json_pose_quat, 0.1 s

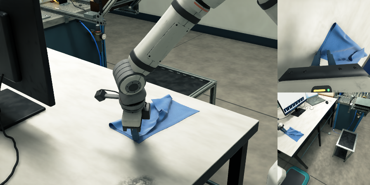R 536 243 22, 18 -28 -94, 51 -79 33, 21. Camera -68 900 616, 59 -66 -46, -76 -65 -3
{"arm": {"position": [0.536, 0.243, 0.022], "rotation": [0.162, 0.945, 0.281, 0.048], "gripper": 0.021}}

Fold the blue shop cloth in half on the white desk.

{"arm": {"position": [0.536, 0.243, 0.023], "rotation": [0.163, 0.945, 0.280, 0.048], "gripper": 0.024}}
